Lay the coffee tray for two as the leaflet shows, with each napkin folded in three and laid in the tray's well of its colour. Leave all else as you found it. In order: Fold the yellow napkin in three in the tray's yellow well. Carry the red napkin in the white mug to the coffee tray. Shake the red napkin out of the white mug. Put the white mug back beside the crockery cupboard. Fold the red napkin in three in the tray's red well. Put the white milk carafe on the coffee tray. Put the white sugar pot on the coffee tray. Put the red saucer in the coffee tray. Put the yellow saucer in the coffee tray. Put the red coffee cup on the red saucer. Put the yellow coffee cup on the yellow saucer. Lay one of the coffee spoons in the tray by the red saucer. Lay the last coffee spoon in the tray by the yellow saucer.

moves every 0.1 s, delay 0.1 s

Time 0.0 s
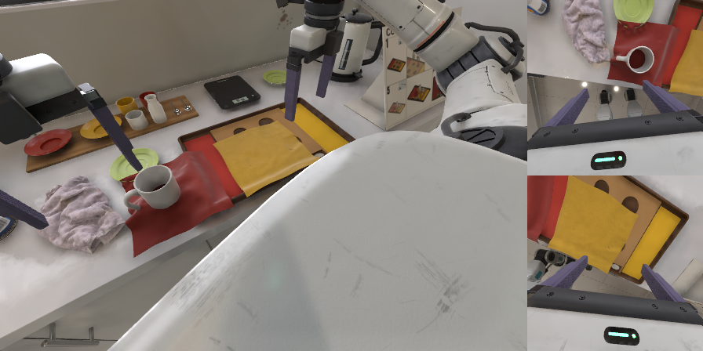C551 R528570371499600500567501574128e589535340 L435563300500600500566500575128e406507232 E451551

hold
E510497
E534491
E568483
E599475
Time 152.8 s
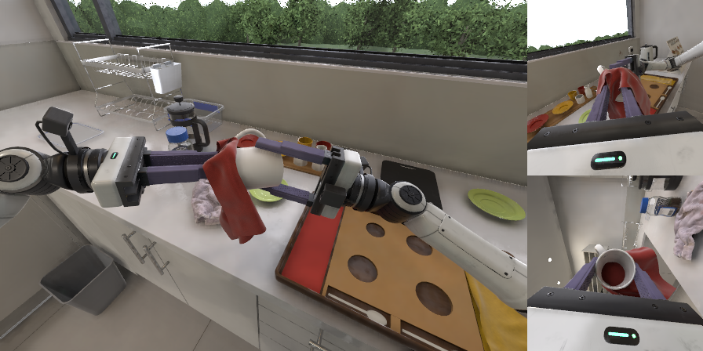C538 R495559336404486526485599496079e613586268 L482556330594516530530500405029e377573253 E497539

hold
L506501495500503500497
hold
L506501495499502500497
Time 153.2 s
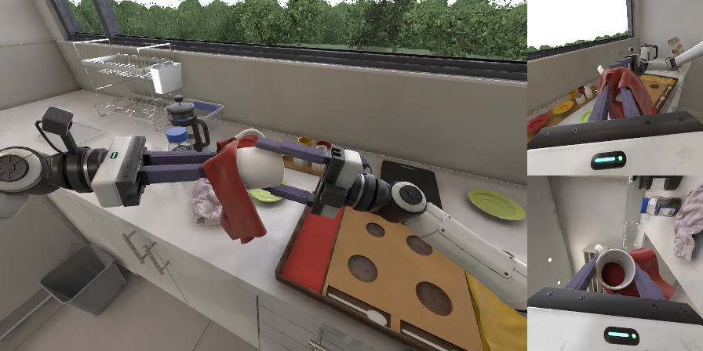C538 R496559336405486526484599497079e613586267 L482556330594516530530500405025e377573253 E497539

L506501495
L506501495499503499497
hold
L506502495500502500497
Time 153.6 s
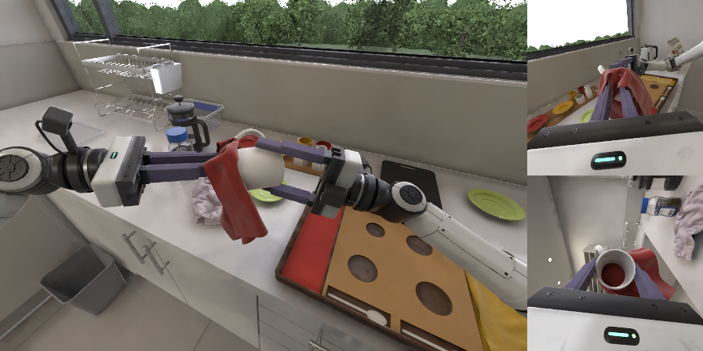C538 R496559336405486526484599496079e613586267 L482556330594515530531500405021e377573253 E497539

hold
L506501495499503500497
hold
L506501495499502500497
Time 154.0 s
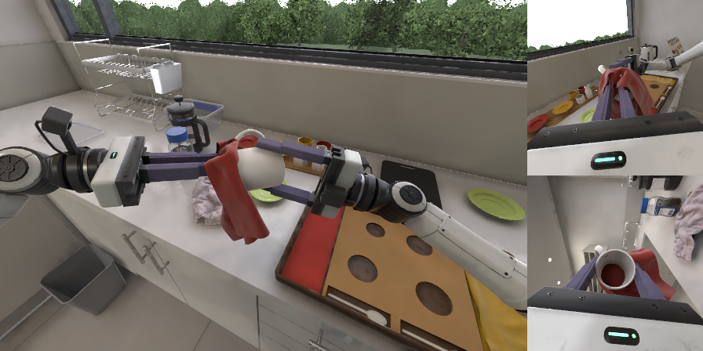C538 R496559336405486526484599496079e613586267 L482556330594516530530500405016e377573253 E497539

hold
L507502495500503499497
hold
L506502495499502500497
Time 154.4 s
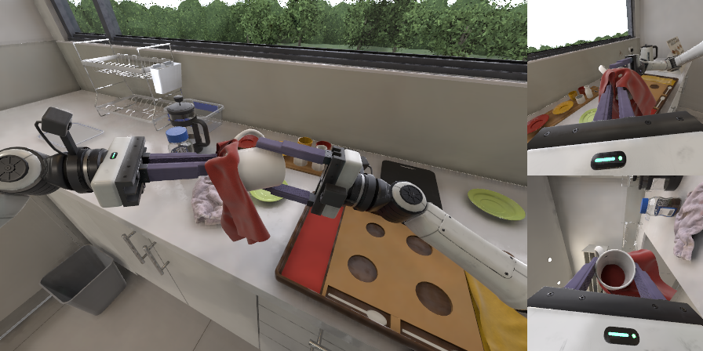C538 R496560336404486526485599497079e613586267 L482556330594515530530500405012e377574253 E497539

L506501495
L506501495499502500497
hold
L506502497499502500497
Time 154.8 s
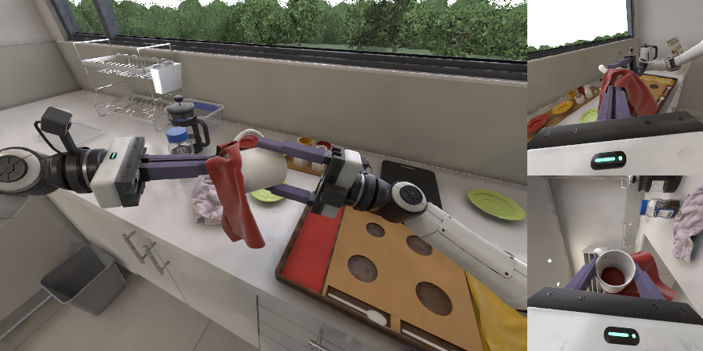C538 R496560336405486527485599497079e613586267 L482556330594516530530500405005e377573252 E497539

hold
hold
hold
hold
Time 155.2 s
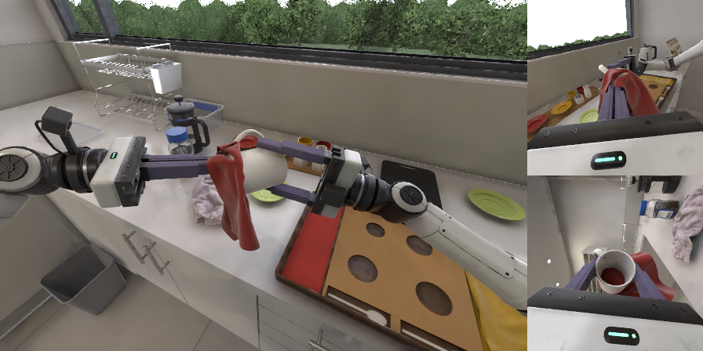C538 R496560336405486528485599497078e613586267 L482556330594516529530500405002e377573253 E497539

L505502498500501500508
hold
hold
hold
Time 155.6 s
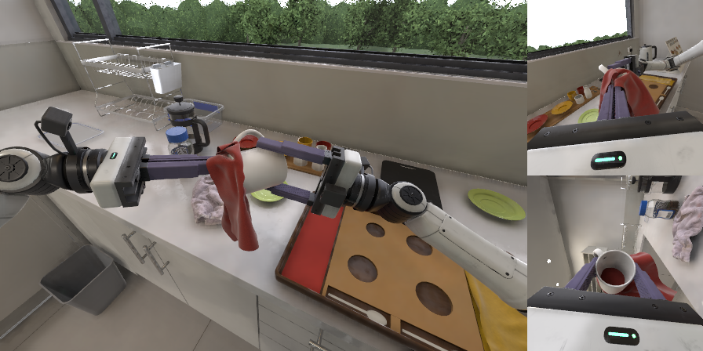C538 R496560336405486528485599497078e613586267 L482556330594516530530500405003e377573253 E497539

hold
hold
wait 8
L504502497499501500514
L503501497499501500509
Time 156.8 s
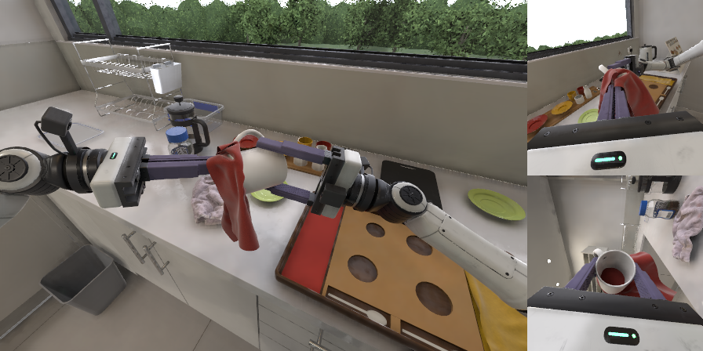C538 R496560336405486528485599497078e613586267 L482556330594515530530500405003e377573252 E497539

L501501497
L499501496500501500517
L497501497
L497501496501498500512
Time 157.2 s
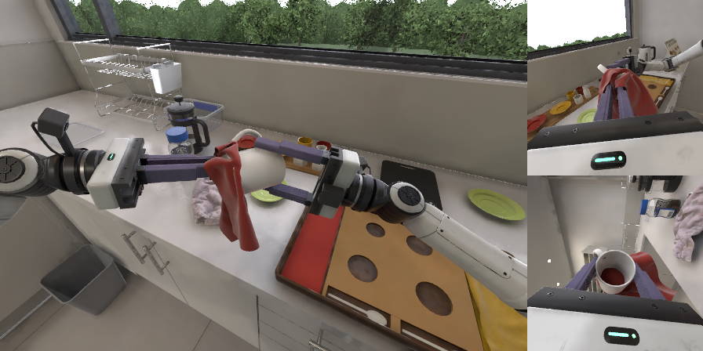C538 R495559336405486527485599497078e613586268 L481556328595515529529499404012e377574251 E497539

L499500496501496500500
L501500496501495500519
R500500500499500500500 L503500497501494500500
L503500497501493500508
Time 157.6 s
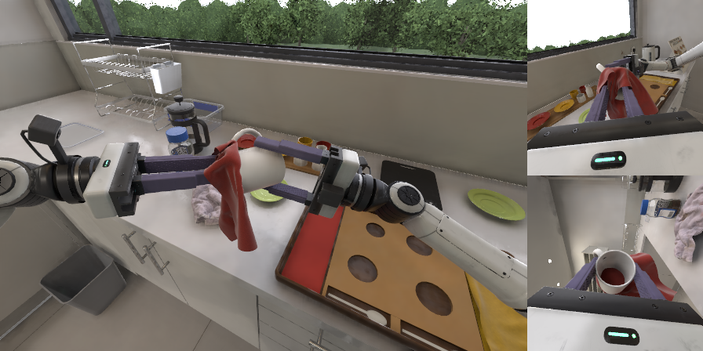C538 R495559336405486528484599496078e613586268 L482556327592515536536501407032e374572247 E497539

R500499500 L503500496501494500500
L502500495501494500508
L502501496501494500500
L503500496501494500504
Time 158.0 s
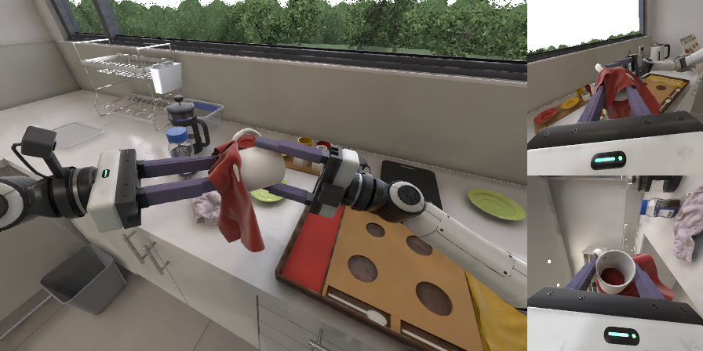C538 R495559336405486528485599496078e613585268 L483557325588514545545502411048e371567244 E497539

L503500496501494500500
L502500496501495500504
L501499497501497500500e496491498
L501499498501498500500
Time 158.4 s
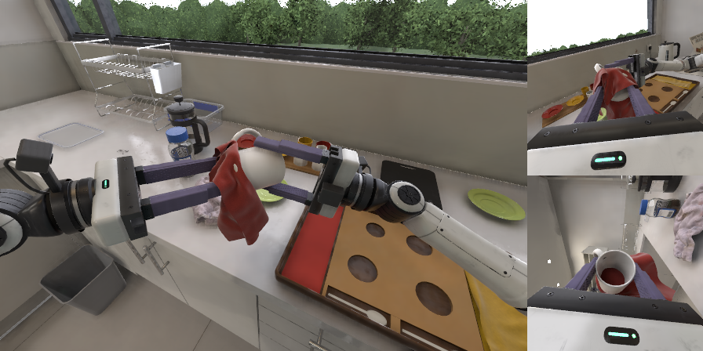C538 R495559336405486528485599496078e613585268 L484556324585513552552504414056e369563242 E497539

L501500499
hold
hold
hold
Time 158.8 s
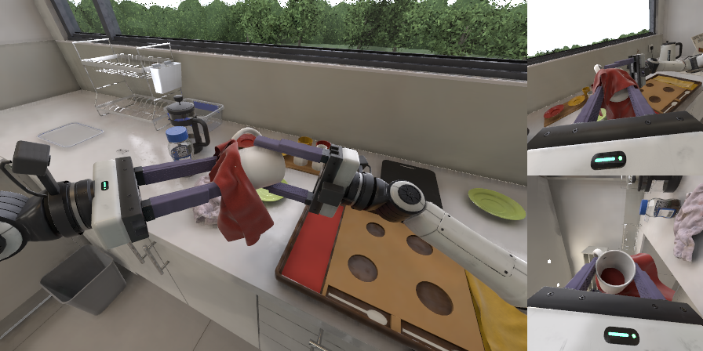C538 R495559336405486528485599496078e613585268 L484556323584513552552504415056e369562242 E497539

hold
L500500500500500500532
hold
hold
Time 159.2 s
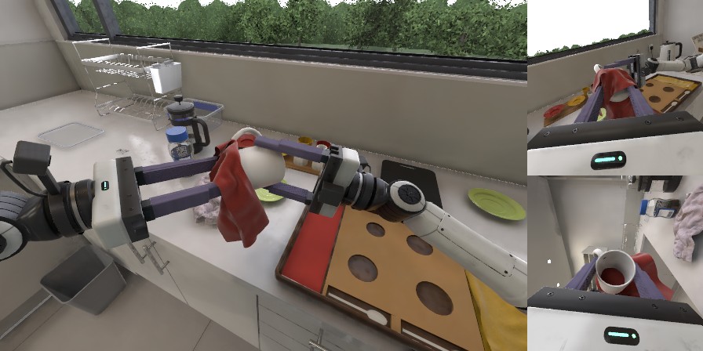C538 R495559336405486528485599496078e613585268 L484556324584513552552504415056e369562242 E497539

hold
hold
hold
hold
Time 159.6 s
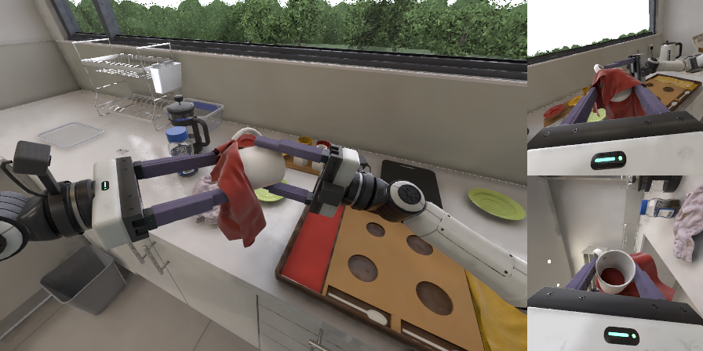C538 R495559336405486528485599496078e613585268 L484556324584513552552504415088e369562242 E497539

hold
hold
hold
hold
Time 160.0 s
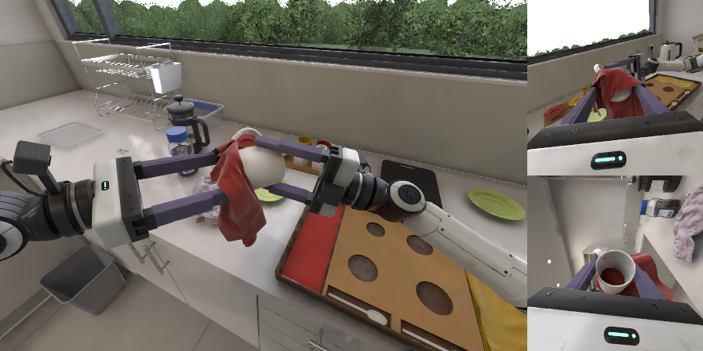C538 R495559336405486528485599496078e613585268 L484556324584513552552504415088e369562242 E497539

hold
hold
hold
hold
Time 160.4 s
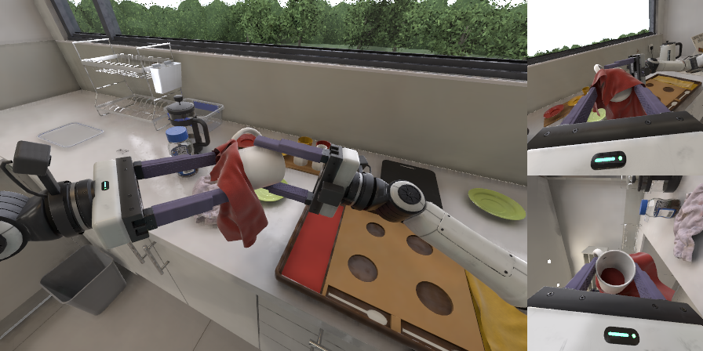C538 R495559336405486528485599496078e613585268 L484556324584513552552504415088e369562242 E497539

hold
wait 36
L500500499500500500497
L501501498
L501501498
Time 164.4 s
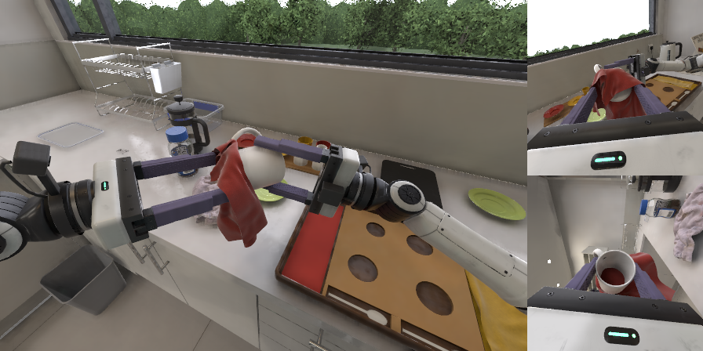C538 R495559336405486528485599496078e613585268 L484556323584513552552504415085e369562242 E497539

L501500498500500500497
hold
L500500499500500500497
L501500500
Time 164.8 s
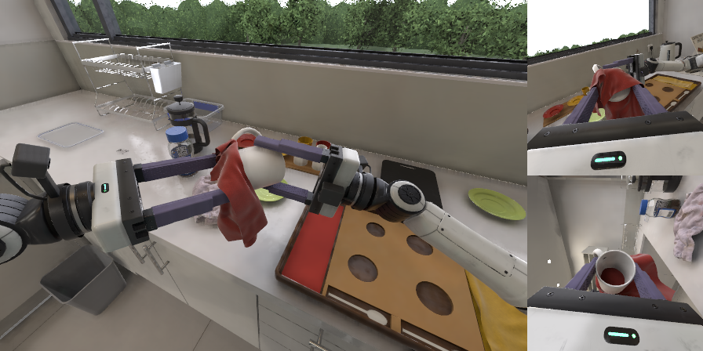C538 R495559336405486528485599496078e613585268 L484556323584513552552504415079e369562242 E497539

L502501501
L503501502
L503500502
L503500502
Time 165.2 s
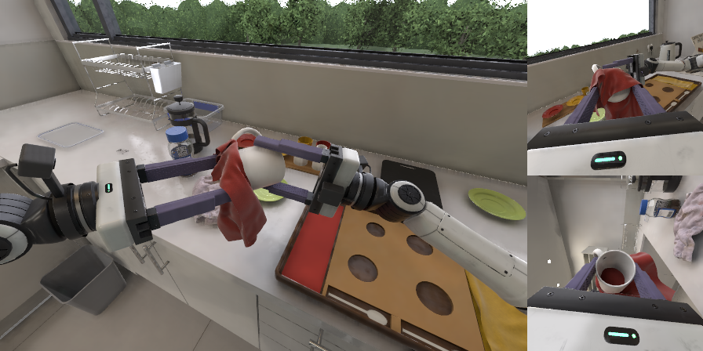C538 R495559336405486528485599496078e613585268 L486557323584513552552504415079e370563243 E497539

L503500502500500500505
L503500501
L503501501
L503501501
